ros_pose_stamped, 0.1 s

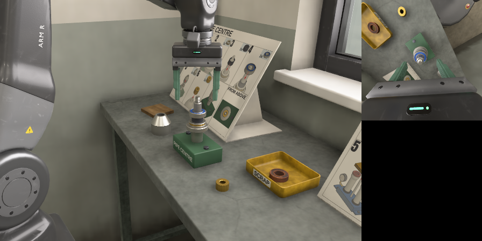R 517 87 161, 0 0 -100, -78 63 0, 78. Base. Camera 28 -523 425, 54 74 -39, 81 -59 0
pose: {position: {x: 0.5168, y: 0.0870, z: 0.1606}, orientation: {x: 0.431, y: -0.903, z: 0.001, w: 0.000}}
gripper: {position: 0.0782}
base: {forward: 0.0000, left: 0.0000, turn_left: 0.000}

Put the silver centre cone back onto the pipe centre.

pose: {position: {x: 0.5176, y: 0.1043, z: 0.1911}, orientation: {x: 0.431, y: -0.902, z: 0.000, w: 0.001}}
base: {forward: 0.0000, left: -0.0002, turn_left: 0.000}
